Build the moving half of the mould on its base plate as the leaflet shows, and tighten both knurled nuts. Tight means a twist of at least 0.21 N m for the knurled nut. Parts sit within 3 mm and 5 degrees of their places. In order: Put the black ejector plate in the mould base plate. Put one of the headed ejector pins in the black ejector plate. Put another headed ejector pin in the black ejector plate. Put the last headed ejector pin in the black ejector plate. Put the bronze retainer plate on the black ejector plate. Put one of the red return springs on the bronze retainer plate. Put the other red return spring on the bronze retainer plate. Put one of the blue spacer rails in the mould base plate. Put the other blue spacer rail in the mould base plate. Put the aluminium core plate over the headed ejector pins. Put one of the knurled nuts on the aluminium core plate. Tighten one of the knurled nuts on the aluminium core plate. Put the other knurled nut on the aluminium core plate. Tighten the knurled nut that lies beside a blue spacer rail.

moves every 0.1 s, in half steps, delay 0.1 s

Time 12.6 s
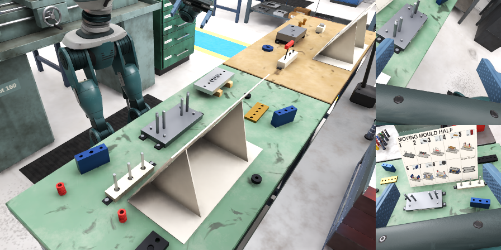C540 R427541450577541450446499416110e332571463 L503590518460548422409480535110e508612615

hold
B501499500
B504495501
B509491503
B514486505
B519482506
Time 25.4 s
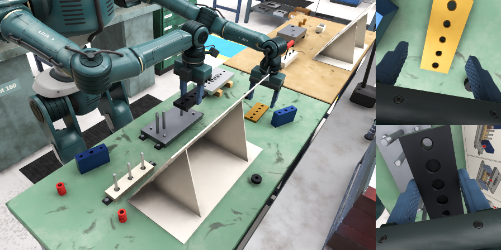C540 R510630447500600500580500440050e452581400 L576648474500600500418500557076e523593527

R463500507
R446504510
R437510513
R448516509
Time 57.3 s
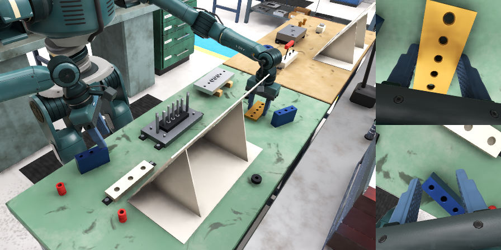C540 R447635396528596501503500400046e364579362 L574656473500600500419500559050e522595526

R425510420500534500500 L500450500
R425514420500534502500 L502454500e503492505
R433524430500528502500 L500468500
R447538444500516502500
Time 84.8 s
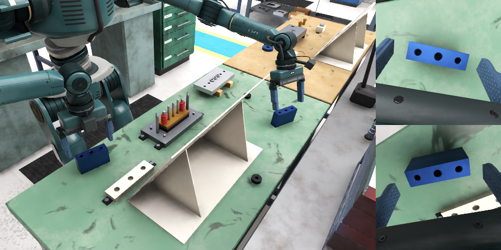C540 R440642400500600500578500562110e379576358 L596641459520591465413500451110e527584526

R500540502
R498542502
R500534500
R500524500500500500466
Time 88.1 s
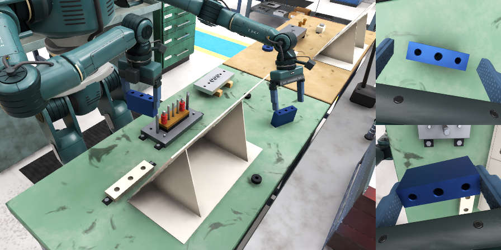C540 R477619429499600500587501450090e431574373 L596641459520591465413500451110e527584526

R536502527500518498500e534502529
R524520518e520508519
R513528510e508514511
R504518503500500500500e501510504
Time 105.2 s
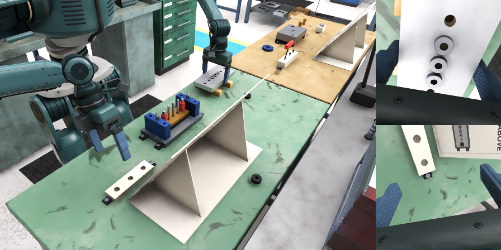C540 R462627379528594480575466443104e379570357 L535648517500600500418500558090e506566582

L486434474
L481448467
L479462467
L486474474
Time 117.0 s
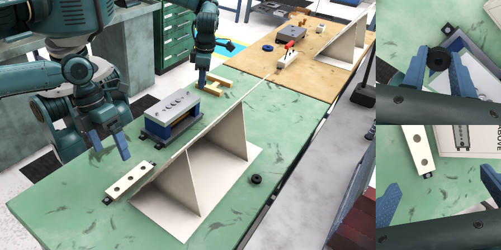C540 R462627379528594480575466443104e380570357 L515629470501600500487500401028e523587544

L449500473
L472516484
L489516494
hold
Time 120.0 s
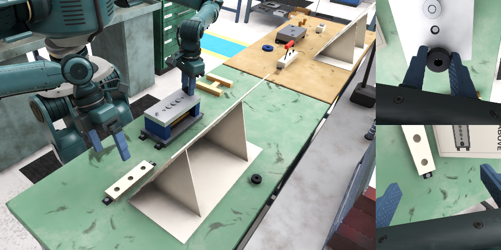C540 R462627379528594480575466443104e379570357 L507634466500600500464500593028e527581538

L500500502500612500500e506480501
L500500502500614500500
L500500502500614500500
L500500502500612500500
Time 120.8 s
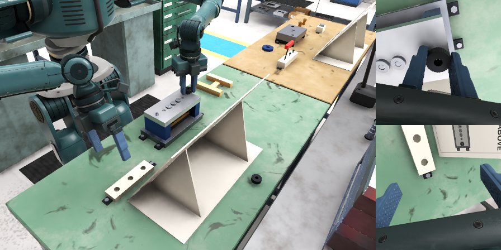C540 R462627379528594480575466443104e379570357 L507634466500600500597500526028e528575538

L502498500500568500500
hold
hold
hold
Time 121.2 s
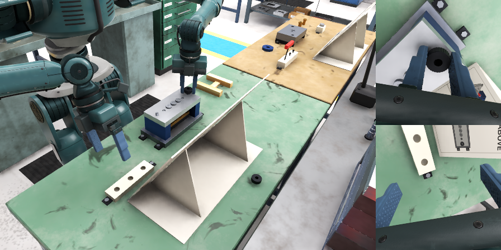C540 R462627379528594480575466443104e379570357 L507634466500600500600500496028e528575538

L500500502500500500515
L500500500500500500510
L500500500
hold
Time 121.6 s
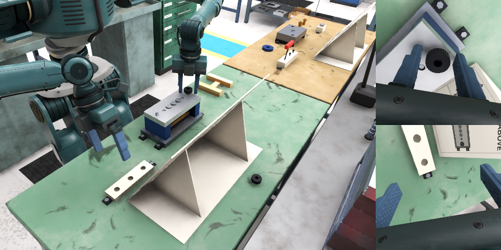C540 R462627379528594480575466443104e379570357 L507634466500600500600500496038e528575538

L500498500500474500500
L500496498500426500500
L500496498500394500500
L500498500500384500500e498506500
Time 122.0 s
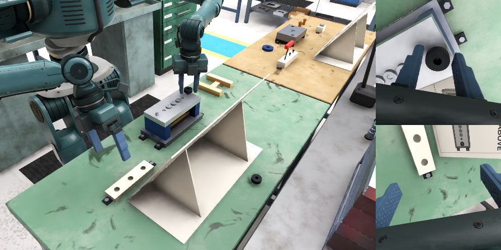C540 R462627379528594480575466443104e379570357 L507634466500600500591500540038e528576538

L500498500500382500500
L500500500500382500500
L500502500500382500500
L500500500500382500500
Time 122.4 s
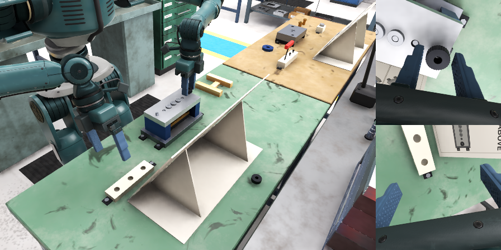C540 R462627379528594480575466443104e379570357 L507634466500600500527500596038e527578538

L498500500500382500500
L500500500500382500500
L500500500500382500500
L500500500500382500500
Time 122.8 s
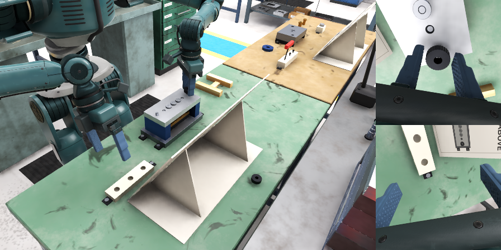C540 R462627379528594480575466443104e379570357 L507634466500600500443500582038e526581539

L500500500500382500500
L500500500500382500500
L500502500500382500500e496510501
L500500500500382498500
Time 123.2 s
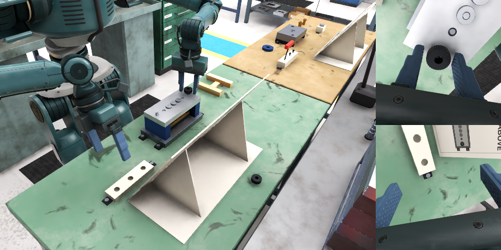C540 R462627379528594480575466443104e379570357 L507634466500600500400500509038e525584539

L500500500500382498500
L498500500500382500500
L500500500500382500500
L500500500500382500500
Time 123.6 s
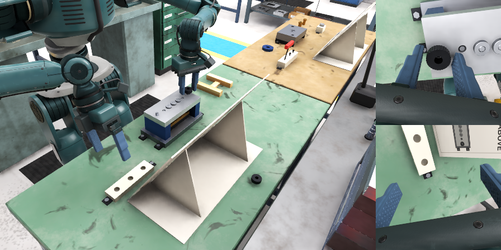C540 R462627379528594480575466443104e379570357 L507634466500600500430500429038e524588539

L500500500500382500500
L500500500500382500500
L500500500500408500478
L500502500500454500500
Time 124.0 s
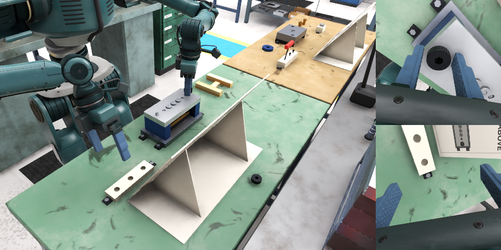C540 R462627379528594480575466443104e379570357 L507634466500600500503500400034e522592538

L500500500
hold
L500500502500528500500
L500500502500574500500
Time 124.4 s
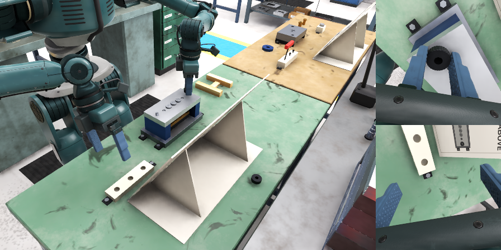C540 R462627379528594480575466443104e379570357 L507634466500600500501500400028e522592539

L500500502500608500500
L500500502500618500500
L500500502500620500500
L500500502500620500500
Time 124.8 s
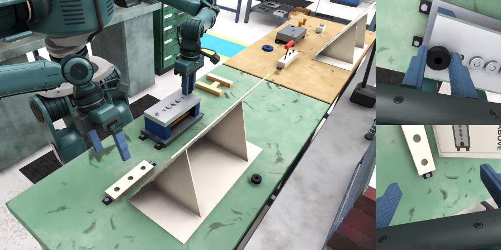C540 R462627379528594480575466443104e379570357 L507634466500600500427500431028e524588539

L500500502500620500500e510476501
L500500502500620500500
L500500502500618500500
L500500502500618500500
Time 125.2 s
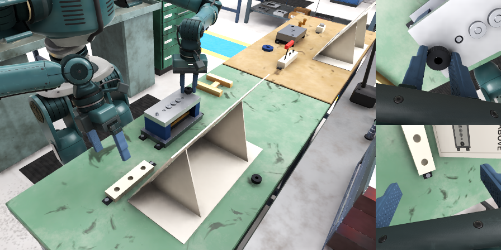C540 R462627379528594480575466443104e379570357 L507634466500600500401500512028e526584539

L500500502500620500500
L500500502500620500500
L500500502500618500500
L500500502500618500500
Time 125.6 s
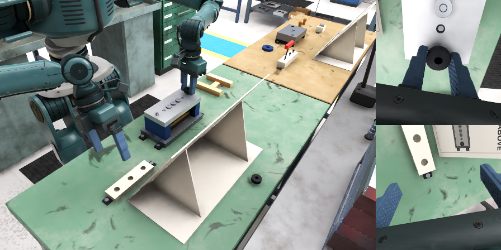C540 R462627379528594480575466443104e379570357 L507634466500600500446500584028e526581539

L500500502500620498500
L500500500500620498500
L500500500500618500500
L500500500500618500500
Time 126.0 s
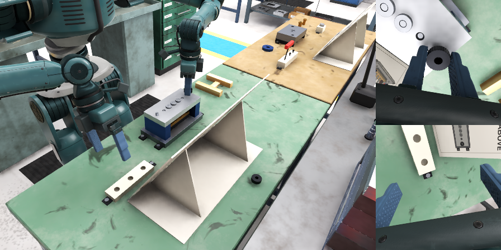C540 R462627379528594480575466443104e379570357 L507634466500600500531500595028e527578538

L500500500500618500500e505482497
L500500500500618500500
L500500500500618500500
L500500500500620500500
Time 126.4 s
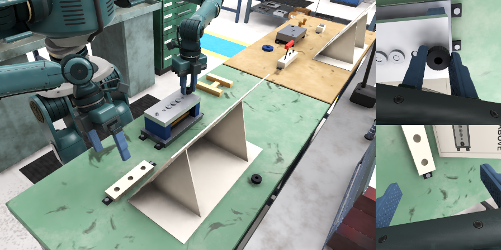C540 R462627379528594480575466443104e379570357 L507634466500600500593500537028e528575538

L500500500500592500500
L500500500500544500500
L500500500500512500500
hold
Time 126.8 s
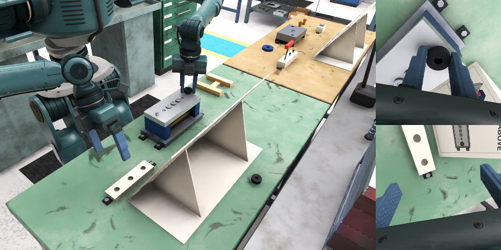C540 R462627379528594480575466443104e379570357 L507634466500600500600500495028e528574538

hold
L500500500500500500514
L500500500500500500509
hold
hold
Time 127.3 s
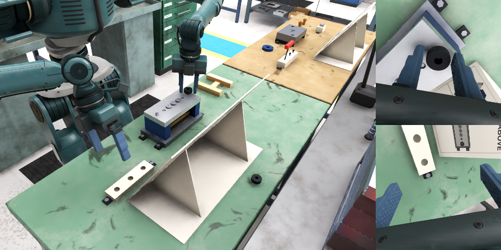C540 R462627379528594480575466443104e379570357 L507634466500600500600500495037e528574538

L500500500500474500500
L500500500500428500500
L500500500500394500500
L500500500500384500500
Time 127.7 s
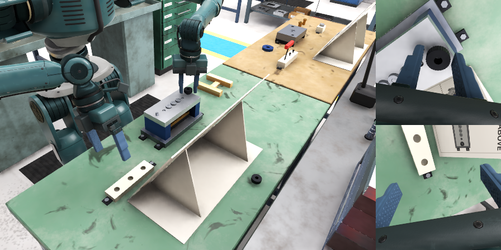C540 R462627379528594480575466443104e379570357 L507634466500600500596500530037e528576538

L500500500500382500500
L500500500500382500500e498506500
L500500500500382500500
L500500500500382500500
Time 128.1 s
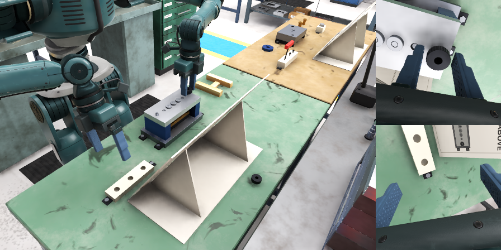C540 R462627379528594480575466443104e379570357 L507634466500600500539500592037e527578538

L500502502500382500500
L500500500500382500500
L500500500500382500500
L500500500500382500500
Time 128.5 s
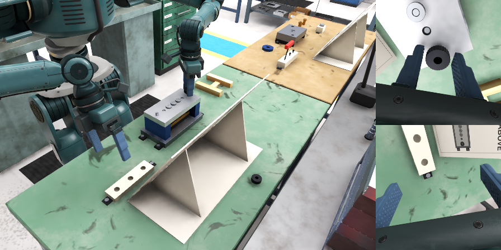C540 R462627379528594480575466443104e379570357 L507634466500600500454500589037e526581538

L500500500498382500500
L500500500498382500500
L500500500500382500500
L500500500500382500500e498510500
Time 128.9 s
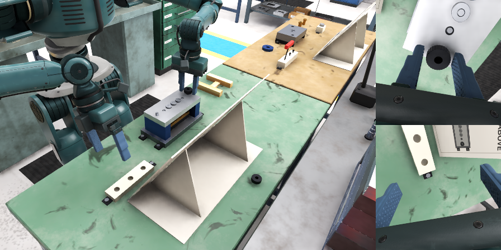C540 R462627379528594480575466443104e379570357 L507634466500600500402500521037e525584539

L500500500500382500500
L500500500500384500500
L498500500500382500500
L500502500500382500500
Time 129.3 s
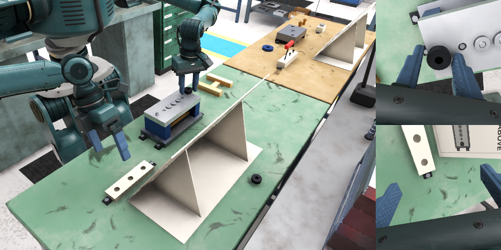C540 R462627379528594480575466443104e379570357 L507634466500600500421500438037e524587539

L500500500500384500500
L500500500500382500500
L500500500500408500478
L500500500500456500500
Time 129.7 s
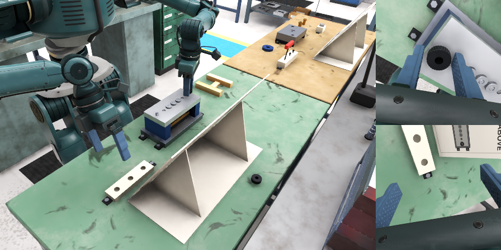C540 R462627379528594480575466443104e379570357 L507634466500600500495500400037e523591539

hold
hold
L500500502500500500500
hold
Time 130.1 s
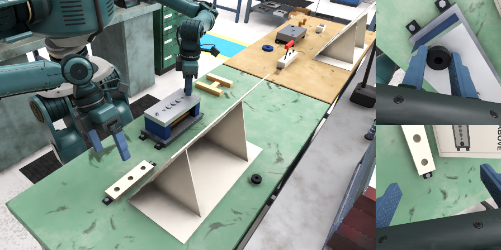C540 R462627379528594480575466443104e379570357 L507634466500600500506500400029e522592539

L500500502500526500500
L500500502500574500500
L500500502500606500500
L500500502500616500500
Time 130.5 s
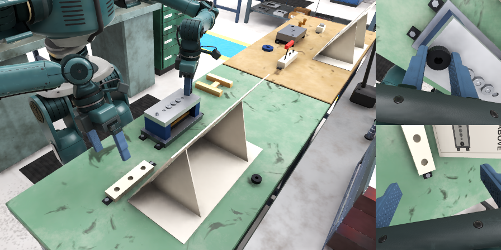C540 R462627379528594480575466443104e379570357 L507634466500600500462500408029e523590539

L500500502500620500500
L500500502500620500500
L500500502500620498500
L500500502500618498500
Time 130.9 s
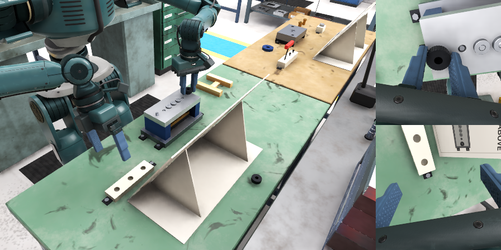C540 R462627379528594480575466443104e379570357 L507634466500600500404500471029e525586539

L500500500500618500500
L500500500502620500500e508478499
L500500500500618500500
L500500500500616500500
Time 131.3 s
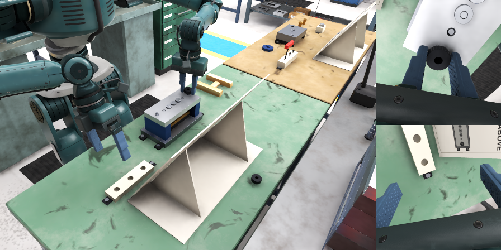C540 R462627379528594480575466443104e379570357 L507634466500600500416500555029e526582539

L500500500500618500500
L500500500500618500500
L500500500500618498500
L500500500500618500500
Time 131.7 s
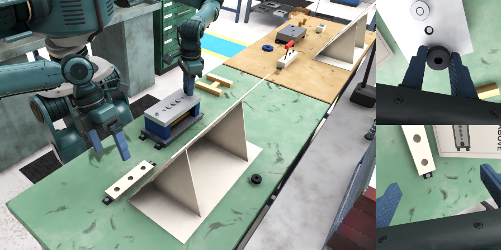C540 R462627379528594480575466443104e379570357 L507634466500600500488500599029e527579538

L500500500500618500500
L500500500500618500500
L500500500500618500500
L500500500500618500500
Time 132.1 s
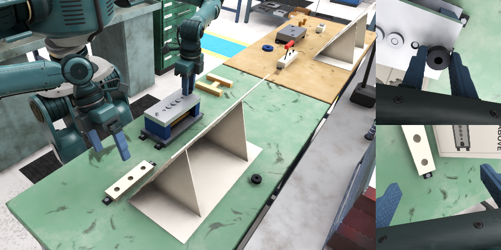C540 R462627379528594480575466443104e379570357 L507634466500600500569500573029e528577538

L500500500500618500500e505482497
L500500500500618500500
L500500500500592500500
L500500500500544500500
